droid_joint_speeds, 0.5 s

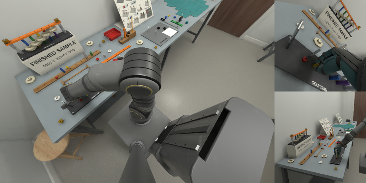R joints -12 -5 26 132 -45 37 81, 382 167 33, -2 -3 -100, 99 -17 -1, 6, tips 12 30 104, 20 49 105, 5 48 105. Torso joints 420. Base. Camera -18 114 551, 31 -32 -90, -72 -69 0

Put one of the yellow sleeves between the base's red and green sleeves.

[0.00, -0.01, 0.00, 0.00, 0.01, 0.00, -0.01, 1.00, 0.000, -0.019, 0.004, 0.000, 0.000, 0.000, 0.000, 0.007, 0.004, 0.000, 0.000, 0.000, 0.000]
